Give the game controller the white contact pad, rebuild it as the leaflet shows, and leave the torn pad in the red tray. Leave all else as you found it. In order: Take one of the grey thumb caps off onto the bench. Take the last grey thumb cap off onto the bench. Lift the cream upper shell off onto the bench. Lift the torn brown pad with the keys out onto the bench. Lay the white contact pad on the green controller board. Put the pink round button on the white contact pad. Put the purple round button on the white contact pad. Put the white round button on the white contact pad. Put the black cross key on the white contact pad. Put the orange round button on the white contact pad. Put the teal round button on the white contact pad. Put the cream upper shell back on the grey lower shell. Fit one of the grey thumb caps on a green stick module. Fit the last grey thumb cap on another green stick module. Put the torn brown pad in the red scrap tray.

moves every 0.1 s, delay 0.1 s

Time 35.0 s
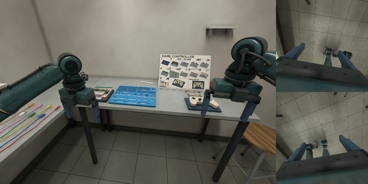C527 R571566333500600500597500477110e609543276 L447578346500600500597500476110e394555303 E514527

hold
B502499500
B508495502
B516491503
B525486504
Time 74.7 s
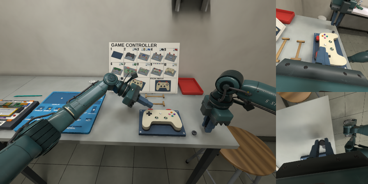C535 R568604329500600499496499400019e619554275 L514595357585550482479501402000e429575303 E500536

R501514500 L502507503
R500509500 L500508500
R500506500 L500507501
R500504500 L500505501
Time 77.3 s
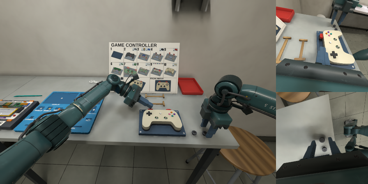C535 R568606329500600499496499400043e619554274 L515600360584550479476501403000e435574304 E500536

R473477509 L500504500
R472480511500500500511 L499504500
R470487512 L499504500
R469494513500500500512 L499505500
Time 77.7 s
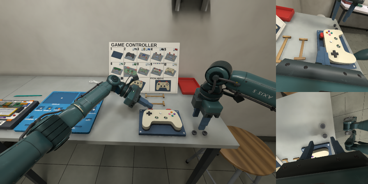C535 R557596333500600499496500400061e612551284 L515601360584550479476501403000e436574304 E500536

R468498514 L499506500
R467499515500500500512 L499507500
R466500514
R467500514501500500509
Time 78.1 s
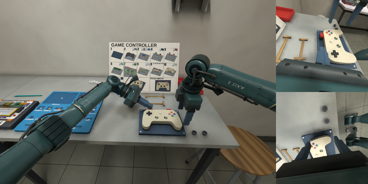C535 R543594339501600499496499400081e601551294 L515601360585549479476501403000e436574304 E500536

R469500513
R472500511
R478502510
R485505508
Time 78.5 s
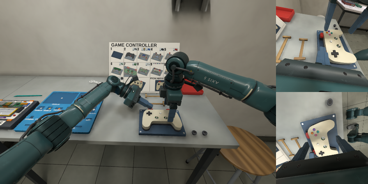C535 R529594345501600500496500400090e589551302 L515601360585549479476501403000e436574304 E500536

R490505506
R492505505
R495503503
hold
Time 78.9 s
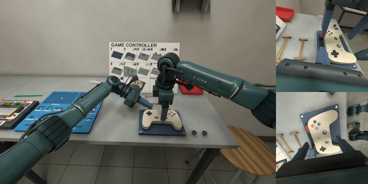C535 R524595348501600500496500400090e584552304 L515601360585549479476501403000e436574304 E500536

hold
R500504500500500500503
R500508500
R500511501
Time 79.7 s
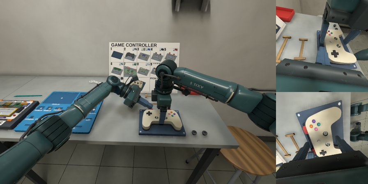C535 R523602348501600499496499400086e583554304 L515601360585549479476501403000e436574304 E500536

R501509501
R500506501
hold
hold
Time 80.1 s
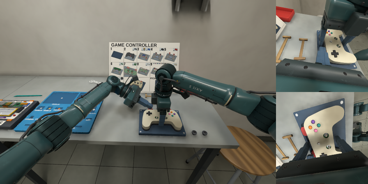C535 R523605348501600499496499400086e583556304 L515601360585549479476501403000e436574304 E500536

hold
R500500500500500500460
R500500500500500500460
R500500501500500500460
R500500501500500500460
R500500502501500500460
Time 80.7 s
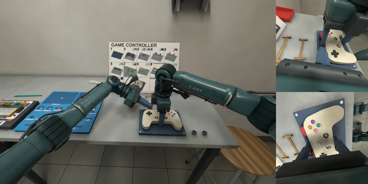C535 R523605348501600499496499400070e583556304 L515601360585549479476501403000e436574304 E500536

R500500501501500500490
R500500501500500500490
R500500501500500500490
hold
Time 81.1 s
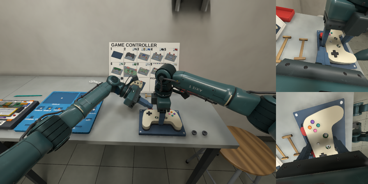C535 R523605348501600499496499400069e583556304 L515601360585549479476501403000e436574304 E500536

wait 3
L499507500
L499508500
hold
R500499500
R500498500
R501497500
R501496500
R501495500
hold
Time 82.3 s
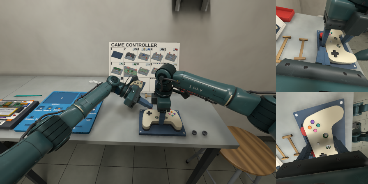C535 R524604348501600499496499400069e584555303 L515601360585548479476501403000e436574304 E500536

hold
hold
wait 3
R500502501
hold
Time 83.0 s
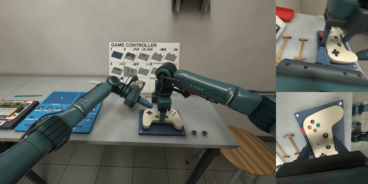C535 R524604348501600499496499400069e584556304 L515601360585548479476501403000e436574304 E500536

hold
hold
hold
R499499500
R499497500
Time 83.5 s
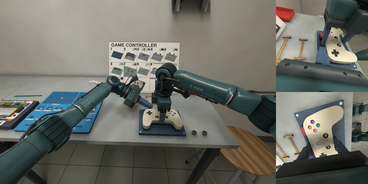C535 R524604348501600499496499400069e583556304 L515601360585548479476501403000e436574304 E500536

R500496501
R501496501
R500495500
R500494500
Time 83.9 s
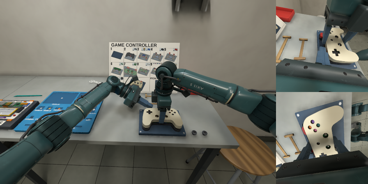C535 R523603348501600499496500400069e583555304 L515601360585548479476501403000e436574304 E500536

R500492500
R500491500
R500490501
R500490501
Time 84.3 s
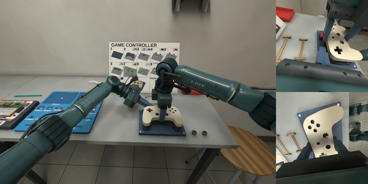C535 R523599348501600499496499400069e583553304 L515601360585548479476501403000e436574304 E500536

R500492501
R500494500
hold
hold
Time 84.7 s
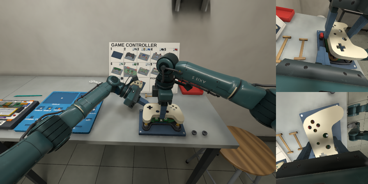C535 R523595348501600499496499400069e583551304 L515601360585548479476501403000e436574304 E500536

hold
R505500501
R511499501
R516498501
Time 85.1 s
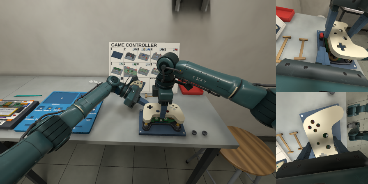C535 R524595348501600499496499400069e584551304 L515601360585548479476501403000e436574304 E500536

R520499502
R525499506
R531500510
R534501513
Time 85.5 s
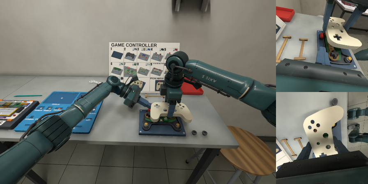C535 R533594349501600499496500400069e590551301 L515601360585548479476501403000e436574304 E500536

R535501514
R535501514
R534501513
R531503515
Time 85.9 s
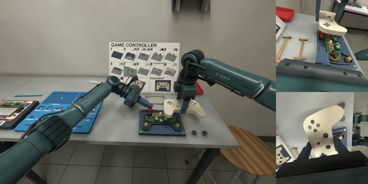C535 R548594354501600499496499400069e596550298 L515601360585548479476501403000e436574304 E500536

R527505518
R522509522
R516512525
R515513527
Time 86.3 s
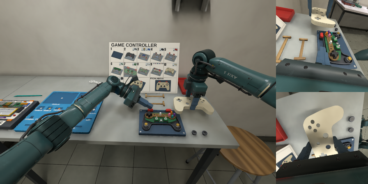C535 R561596362500600499496499400069e597550297 L515601360585548479476501403000e436574304 E500536

R517513526
R515513524501500500500
R511514521
R506514512
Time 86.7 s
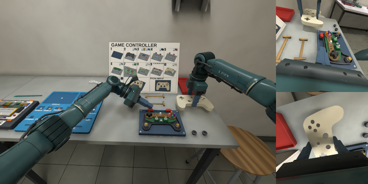C535 R568602373500600499496499400069e590550301 L515601360585548479476501403000e436574304 E500536

R503514504
R501513500
R499511500
R499508501
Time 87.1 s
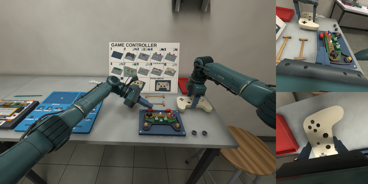C535 R569608376500600500496500400069e587552303 L515601360585548479476501403000e436574304 E500536

R500506501
R500504500
R500503500
hold
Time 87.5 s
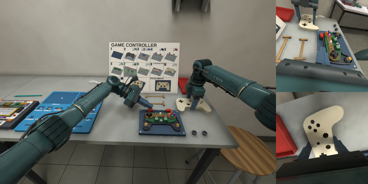C535 R569610376501600500496500400069e587553303 L515601360585548479476501403000e436574304 E500536

hold
hold
R499501501500500500517
hold
hold
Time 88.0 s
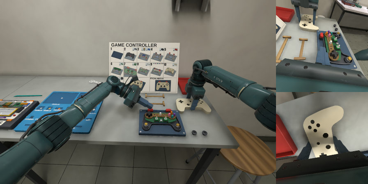C535 R569611376501600500496500400071e587554303 L515601360585548479476501403000e436574304 E500536

hold
hold
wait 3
R501496500
R501491500
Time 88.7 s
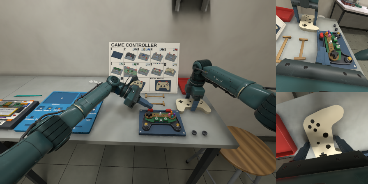C535 R569611376501600500496500400086e587554303 L515601360585548479476501403000e436574304 E500536

R500486500
R497482500500500500495
R489481495
R480481488499500500490
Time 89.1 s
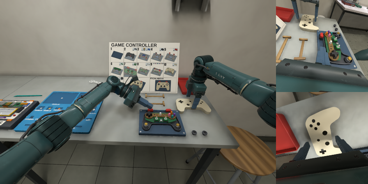C535 R569605376501600500496500400086e588551303 L515601360585548479476501403000e436574304 E500536

R475481484
R474483483500500500496
R472489482
R470495482499500501496
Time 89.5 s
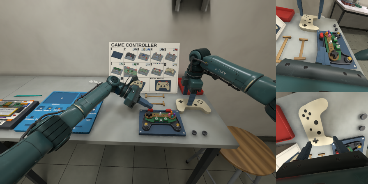C535 R557596368501600500496500400072e591549301 L515601360585548479476501403000e436574304 E500536

R469499481
R468499481500500500496
R468499482500500500500
R469500483499500500496
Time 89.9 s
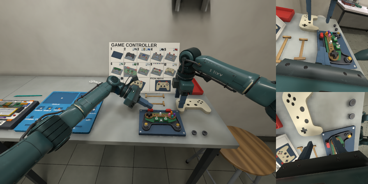C535 R545594361501600500496500400064e590549301 L515601360585548479476501403000e436574304 E500536

R469500482
R470500483
R474503488
R480505493
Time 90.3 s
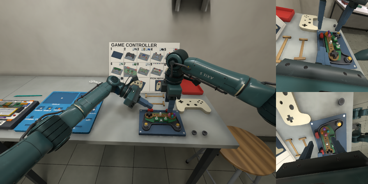C535 R531594353501600500496500400060e586550303 L515601360585548479476501403000e436574304 E500536

R486504496
R490503498
R494502500
hold
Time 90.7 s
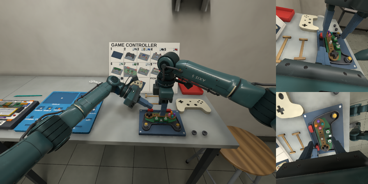C535 R524595350501600500496500400060e583551305 L515601360585548479476501403000e436574304 E500536

hold
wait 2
R500504501500500500485
R501507501500500500470
R502509501
